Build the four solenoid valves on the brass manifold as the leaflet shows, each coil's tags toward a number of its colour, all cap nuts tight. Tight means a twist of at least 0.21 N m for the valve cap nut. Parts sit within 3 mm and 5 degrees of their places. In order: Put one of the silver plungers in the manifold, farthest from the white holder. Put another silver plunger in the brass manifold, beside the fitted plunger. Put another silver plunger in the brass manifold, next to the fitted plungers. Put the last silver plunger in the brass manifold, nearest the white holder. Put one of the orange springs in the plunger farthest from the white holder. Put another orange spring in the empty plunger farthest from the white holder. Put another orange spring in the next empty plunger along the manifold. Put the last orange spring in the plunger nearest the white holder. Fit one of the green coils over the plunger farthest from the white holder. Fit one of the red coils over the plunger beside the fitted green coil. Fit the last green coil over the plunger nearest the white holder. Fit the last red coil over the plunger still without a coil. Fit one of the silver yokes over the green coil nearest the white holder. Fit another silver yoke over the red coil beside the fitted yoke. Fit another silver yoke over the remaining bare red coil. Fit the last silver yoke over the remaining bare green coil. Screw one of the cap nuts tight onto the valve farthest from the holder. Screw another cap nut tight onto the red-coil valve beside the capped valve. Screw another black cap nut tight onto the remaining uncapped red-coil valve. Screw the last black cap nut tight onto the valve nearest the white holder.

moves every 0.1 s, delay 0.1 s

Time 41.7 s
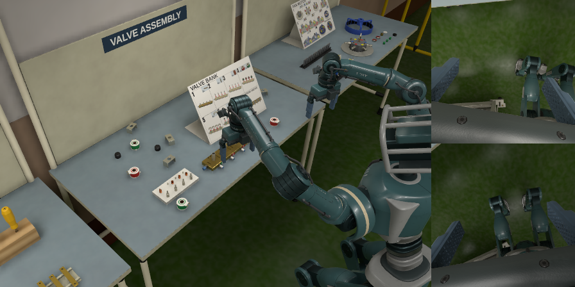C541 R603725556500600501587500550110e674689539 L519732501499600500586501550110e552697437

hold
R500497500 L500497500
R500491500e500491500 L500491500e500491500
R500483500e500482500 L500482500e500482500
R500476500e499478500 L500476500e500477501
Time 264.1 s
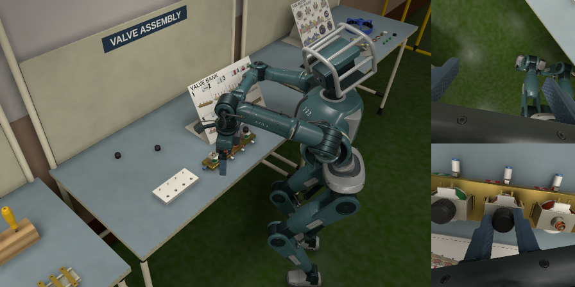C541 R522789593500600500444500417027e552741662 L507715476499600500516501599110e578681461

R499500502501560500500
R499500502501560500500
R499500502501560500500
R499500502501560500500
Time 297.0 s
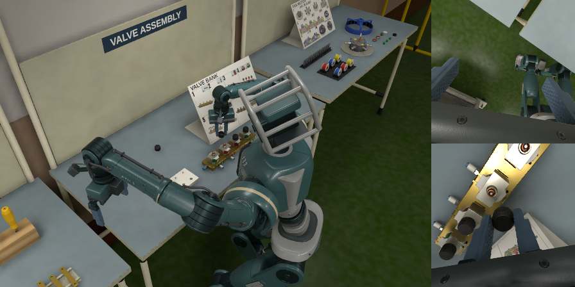C541 R506779585500600500403500475027e569738623 L426715427499600500538501593110e491681397

R511503487499446500500
R509503489499456500500
R507504491500468500500
R504504494500482500500
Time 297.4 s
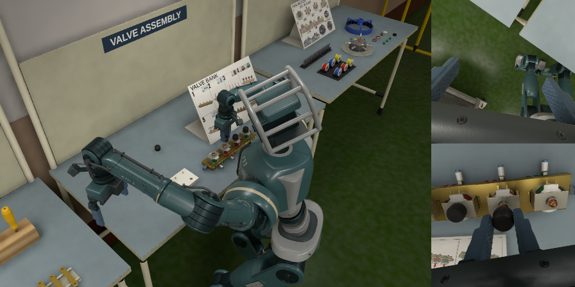C541 R511780579500600500452500412027e570738623 L426715427499600500538501593110e491681397

R502505497
R501505499
R500503500
R500501500
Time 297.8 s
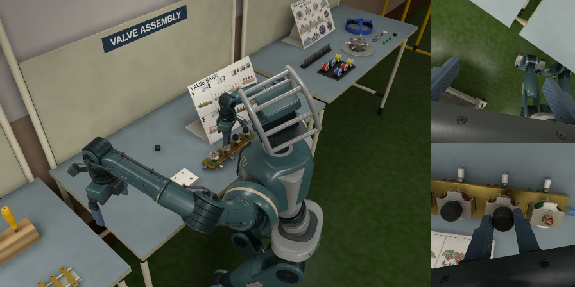C541 R512782577500600500462500408027e570739623 L426715427499600500538501593110e491681397

hold
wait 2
R499496501
R497493503
R496494504
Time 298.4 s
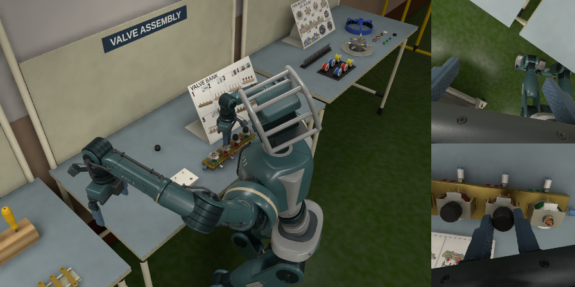C541 R511781578500600500461500408027e570739623 L426715427499600500538501593110e491681397

R495498505
R496503504
R497507503
R499506502
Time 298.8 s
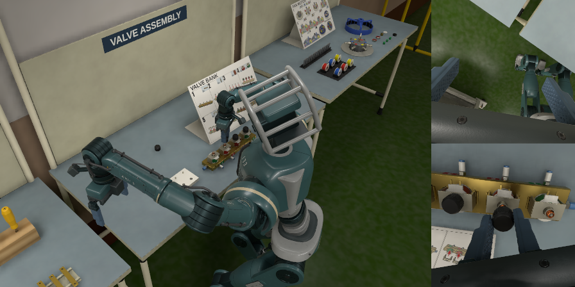C541 R510781579500600500461500408027e569739623 L426715427499600500538501593110e491681397

hold
R500500500
hold
hold
hold
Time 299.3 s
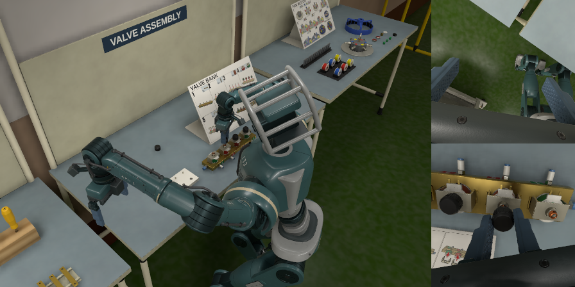C541 R509782580500600500461500408027e569739623 L426715427499600500538501593110e491681397

R500506500500492500500
R500511499500484500500
R501512500500481500500
R501509500500481500500
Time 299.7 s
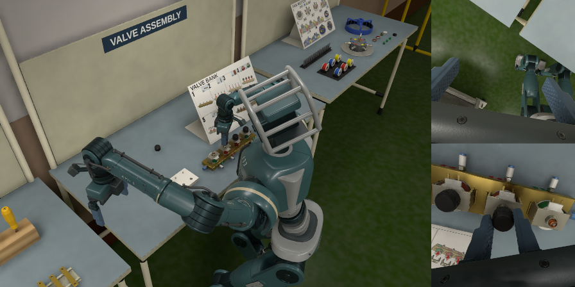C541 R509786580500600500480500402027e570740623 L426715427499600500538501593110e491681397

R501506500500482500500
R501504500500482500500
R500502500500481500500e500498500
R500502501499481500500
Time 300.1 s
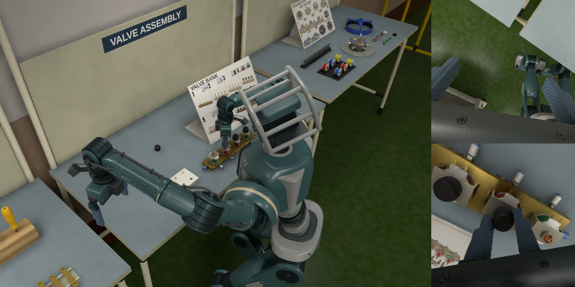C541 R510787580500600501508501400027e570740623 L426715427499600500538501593110e491681397

R499502501499481500500
R499502500500482500500
R499502499500482499500
R500503498500483499500
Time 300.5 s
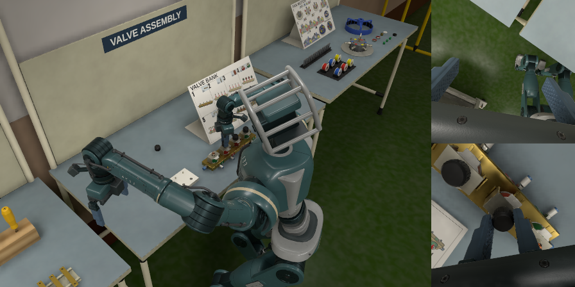C541 R509788580500600500535500406027e570741623 L426715427499600500538501593110e491681397

R501502499500489500500
R501501500
R500501500
hold
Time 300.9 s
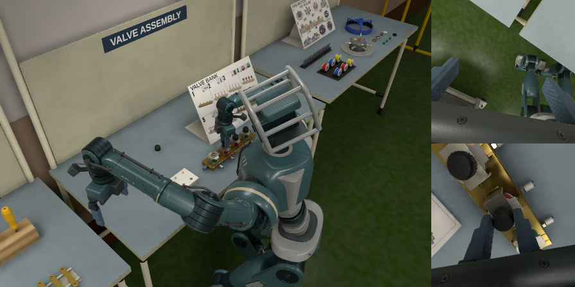C541 R509788580500600501544501410027e570741623 L426715427499600500538501593110e491681397

hold
R500502500500525500500
R500503499500550500500
R500503499500560500500e500498500
R500503499500560500500
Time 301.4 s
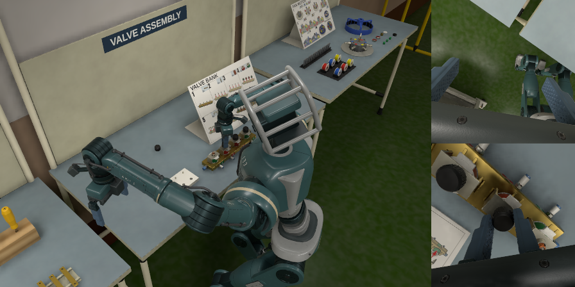C541 R509788580500600500499500400027e570741623 L426715427499600500538501593110e491681397

R500503499500560500500
R500503499500561500500
R499503499500560500500
R499503499500560500500
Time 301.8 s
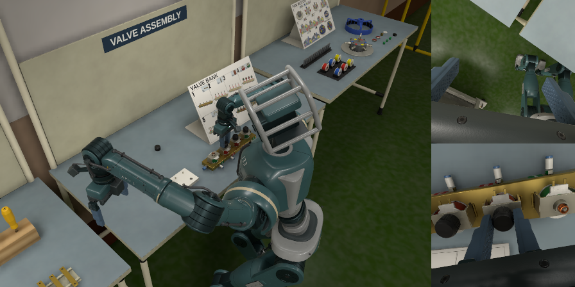C541 R509789580500600500428500430027e570741623 L426715427499600500538501593110e491681397

R499502500500560500500
R499502500500561499500e498499500
R499502500500561499500
R499502500500561500500
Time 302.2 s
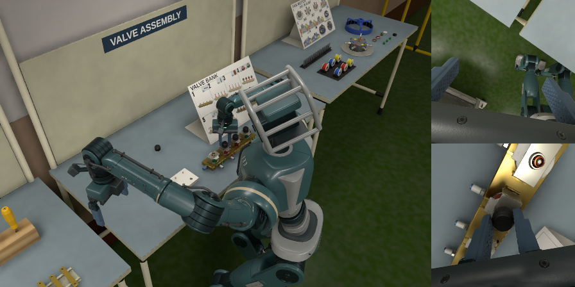C541 R509789580500600500401500512027e570741623 L426715427499600500538501593110e491681397

R499502500501561500500
R499502500501560500500
R499502500500560500500e500498500
R499502500500561500500
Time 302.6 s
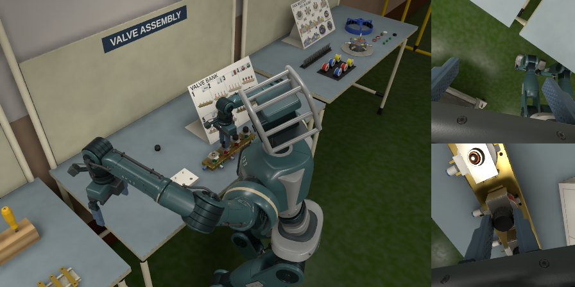C541 R509789580500600500457500590027e570741623 L426715427499600500538501593110e491681397

R499502500500561500500
R500502500501561500500
R500502500501560500500
R500502500500560500500
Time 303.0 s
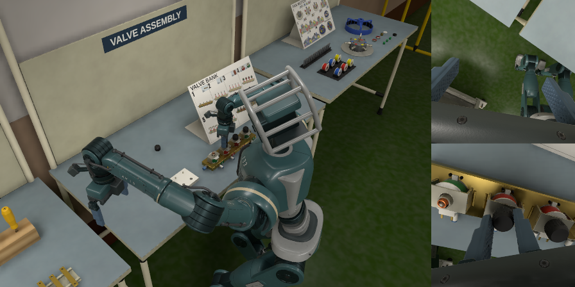C541 R509789580500600500544499590027e570741623 L426715427499600500538501593110e491681397

R500502500500561500500e501498500
R500502500501561500500
R500502500501561500500
R500502500500560500500
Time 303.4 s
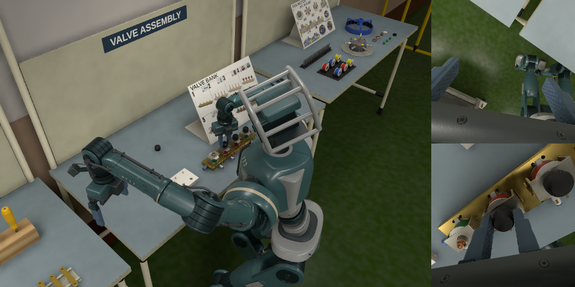C541 R509789580500600500598500521027e570741623 L426715427499600500538501593110e491681397

R500502500500560500500
R500502500500552500511
R500502500500511500500
R500501500500466500500e499496500
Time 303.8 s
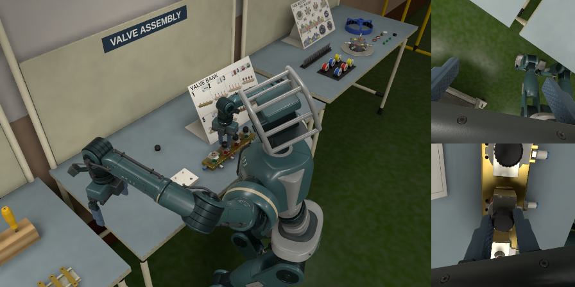C541 R509789580500600500586500449032e570741623 L426715427499600500538501593110e491681397

R500500500500445500500
R500500500500441500500
R500500500499440500500
R499500500499440500500
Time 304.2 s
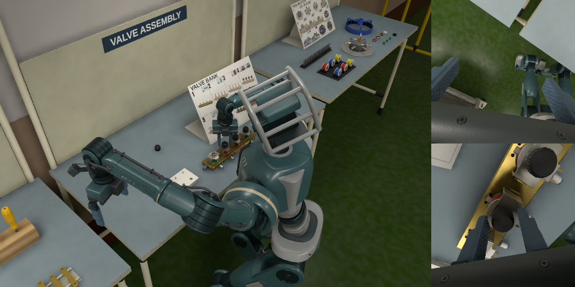C541 R509789580500600500597500525038e570741623 L426715427499600500538501593110e491681397

R500500500499440500500
R500500500500440500500
R500500500500440500500e499499500
R500500500499440500500
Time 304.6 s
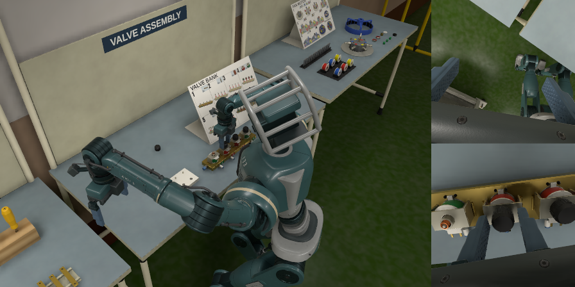C541 R509789580500600500540500592038e570741623 L426715427499600500538501593110e491681397

R500500500499440500500
R500500500500440500500
R500500500500441501500
R500500500499440500500e500496500
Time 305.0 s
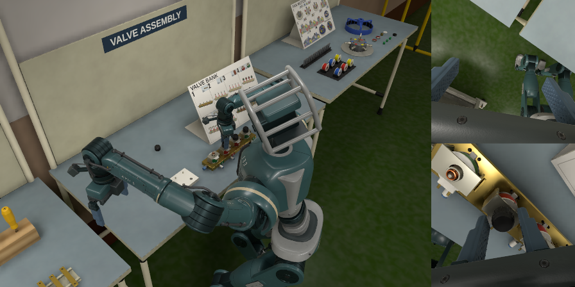C541 R509789580500600500463500593038e570741623 L426715427499600500538501593110e491681397

R500500500499440500500
R499500500500440500500
R500500500500440500500
R500500500500440500500
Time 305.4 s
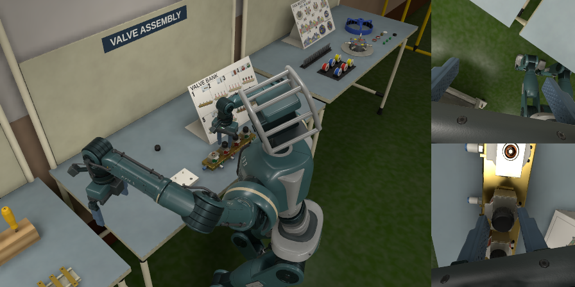C541 R509789580500600500402500518038e570741623 L426715427499600500538501593110e491681397

R500500500499441500500
R500500500499440500500
R500500500499440500500e500498500
R500500500500440500500
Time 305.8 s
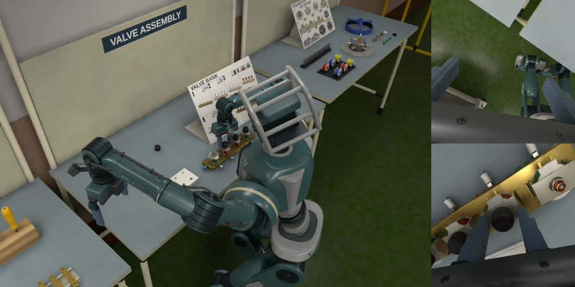C541 R509789580501600500425500434038e570741623 L426715427499600500538501593110e491681397

R500500500500441501500
R500500500499440500500
R500500500499440500500
R500500500499444500500
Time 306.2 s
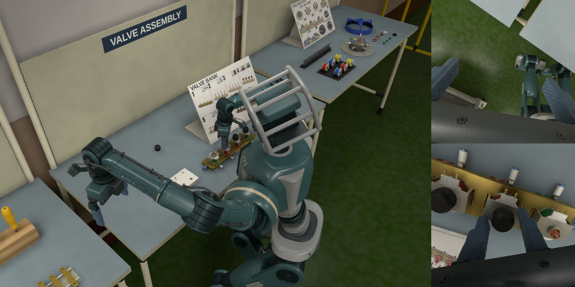C541 R509789580500600500504500400038e570741623 L426715427499600500538501593110e491681397

R500500500500465500500
R500500500500488500500
hold
hold
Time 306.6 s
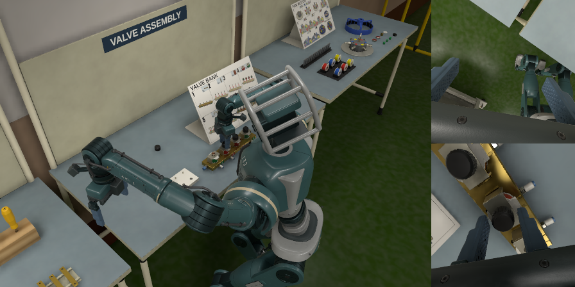C541 R509789580500600500545500411038e570741623 L426715427499600500538501593110e491681397

R500500500500525500483e500497500
R500500500500550500500
R500500500501559500500
R500500500501560500500
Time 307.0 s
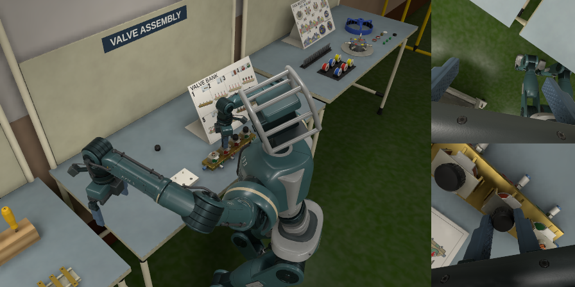C541 R509789580500600500500500400028e570741623 L426715427499600500538501593110e491681397

R500500500501560500500
R500500500501560500500e501496501
R500500500501560500500
R500500500501560500500
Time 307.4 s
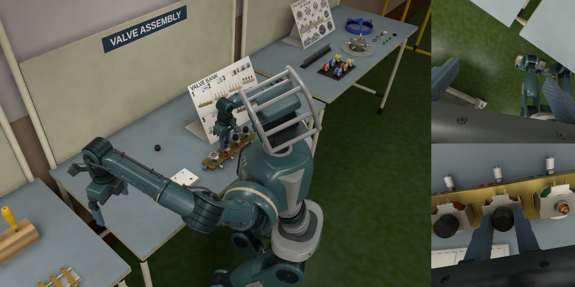C541 R509789580500600500421500438027e570740623 L426715427499600500538501593110e491681397

R500500500501560500500
R500500500500560500500
R500500500500560500500
R500500500500560499500
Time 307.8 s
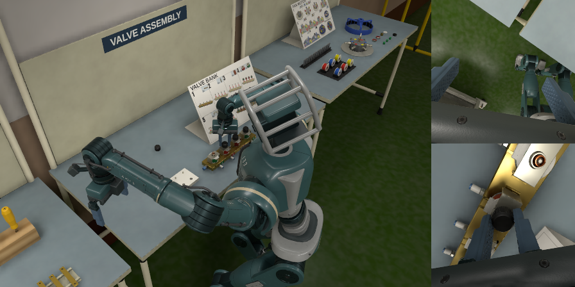C541 R509789580500600500403500523027e570741623 L426715427499600500538501593110e491681397

R500500500500560499500
R500500500501560500500e499498500
R500500500501560500500
R499500500500560500500
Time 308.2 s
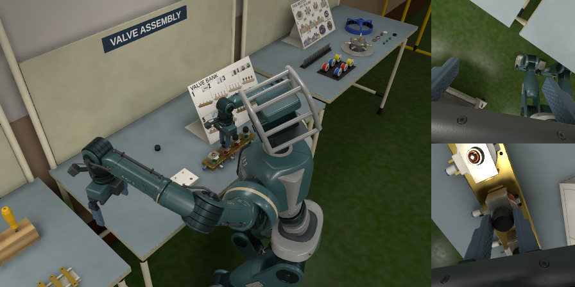C541 R509789580500600500457500591027e570741623 L426715427499600500538501593110e491681397

R499500500500560500500
R499500500501560500500
R499500500501560500500
R499500500501560500500e500497501
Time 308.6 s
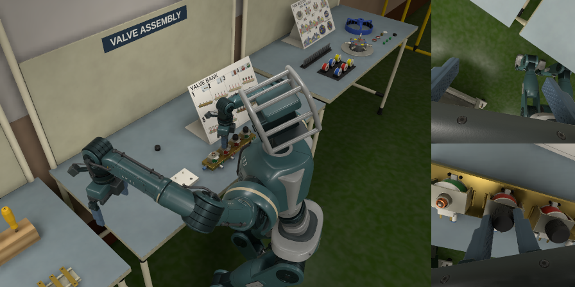C541 R509789580500600500544500590027e570741623 L426715427499600500538501593110e491681397

R500500500501560500500
R500500500501560500500
R500500500501560500500
R500500500501560500500
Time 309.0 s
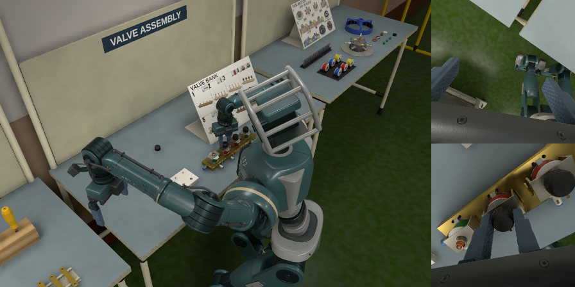C541 R509789580500600500598500521027e570741623 L426715427499600500538501593110e491681397

R500500500500560500500
R500500500500552500511
R500500500500511500500
R500501500500466500500e499496500
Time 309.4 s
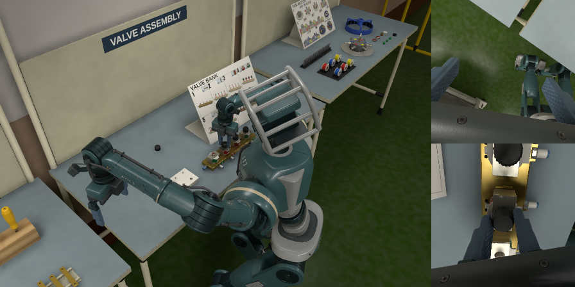C541 R509789580500600500585500448037e570741623 L426715427499600500538501593110e491681397

R500501500500444500500
R500500500500440500500
R500500500499440500500
R500500500499440500500
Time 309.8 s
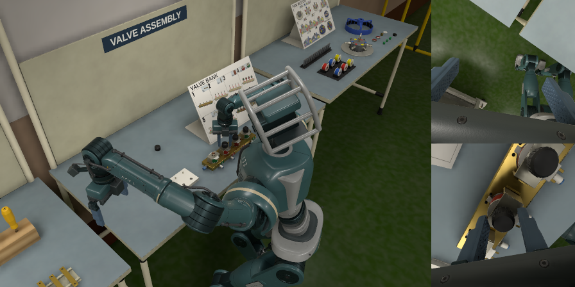C541 R509790580500600500597500525038e570741623 L426715427499600500538501593110e491681397

R500500501500440500500
R500500500500440500500
R500500500500440500500e500499500
R500500500499440500500
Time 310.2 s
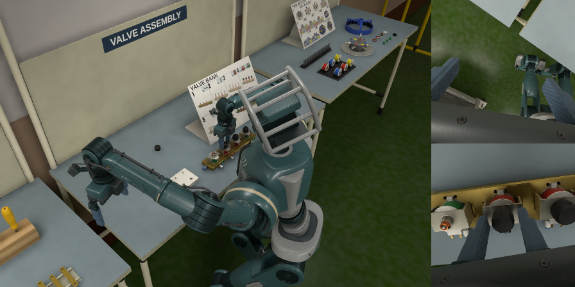C541 R509790580500600500540500592038e570741623 L426715427499600500538501593110e491681397

R500500500499440500500
R500500500500440500500
R500500500500440500500
R500500500500440500500e499498500
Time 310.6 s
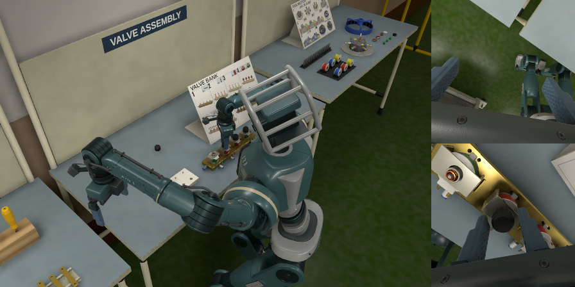C541 R509790580500600500453500588038e570741623 L426715427499600500538501593110e491681397

R500500500500441500500
R500500500499440500500
R500500500499440500500
R500500500500441500500
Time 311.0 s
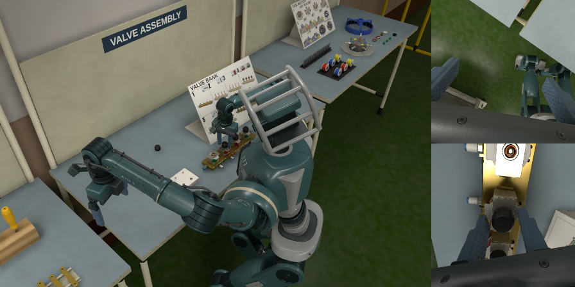C541 R509790580500600500402500518038e570741623 L426715427499600500538501593110e491681397

R500500500500440500500e500496501
R500500500499440500500
R500499500499440500500
R500500500500440500500
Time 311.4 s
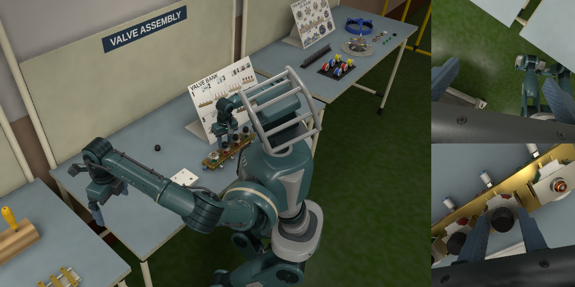C541 R509790580500600500418500443038e570740623 L426715427499600500538501593110e491681397

R500500500500441501500
R500500500499440500500
R500500500499440500500
R500500500499444500500
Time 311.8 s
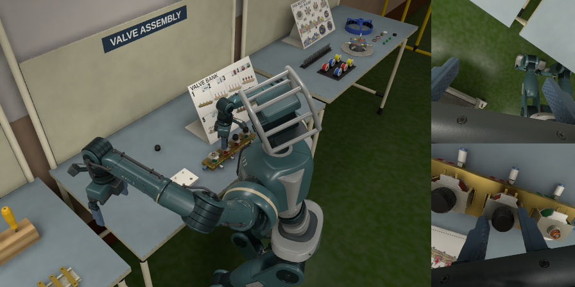C541 R509789580500600500493500400038e570741623 L426715427499600500538501593110e491681397

R500500500500466500500
R500500500500488500500
hold
hold
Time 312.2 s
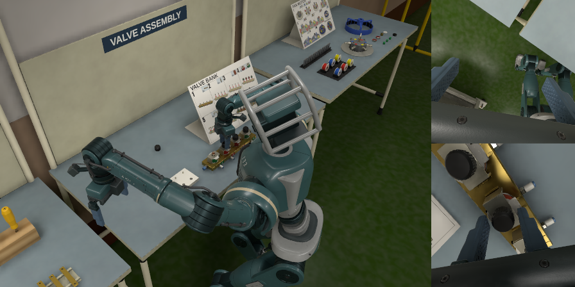C541 R509789580500600500545500411038e570741623 L426715427499600500538501593110e491681397

R500500500500525500483e500495500
R500500500501550500500
R500500500501559500500
R500500500500560500500
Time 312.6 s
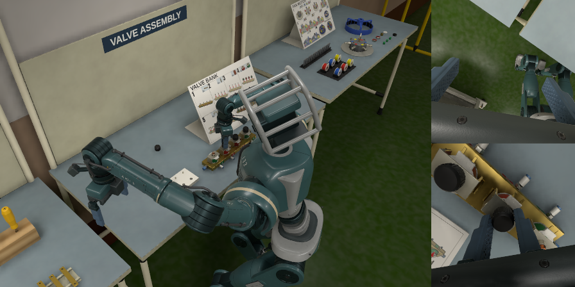C541 R509789580500600500511500401028e570740623 L426715427499600500538501593110e491681397

R500500500500560500500
R500501500501560500500
R500501500501560500500
R500501500501560500500
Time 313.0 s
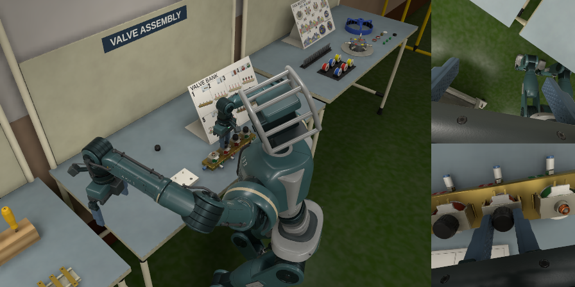C541 R509789580500600500429500430027e570741623 L426715427499600500538501593110e491681397

R500501500501560499500e499497501
R500501500501560499500
R500501500500560500500
R500501500500560500500
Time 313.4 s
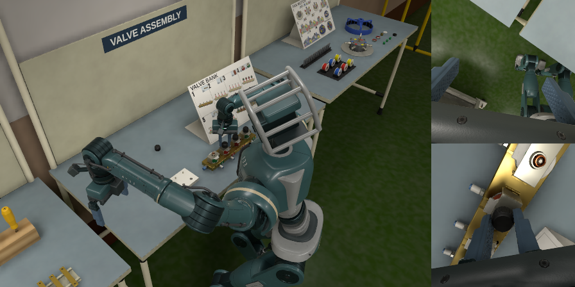C541 R509790580500600500401500512027e570740623 L426715427499600500538501593110e491681397

R500501500501560500500
R500501500501560499500
R499501500500560500500
R499501500500560500500
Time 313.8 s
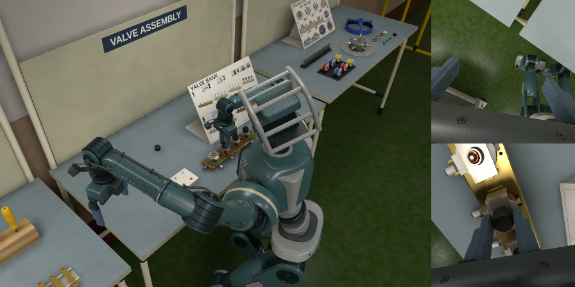C541 R509790580500600500458500591027e570741623 L426715427499600500538501593110e491681397

R499501500500560500500e500497500
R499501500501560500500
R499501500501560500500
R499501500501560500500
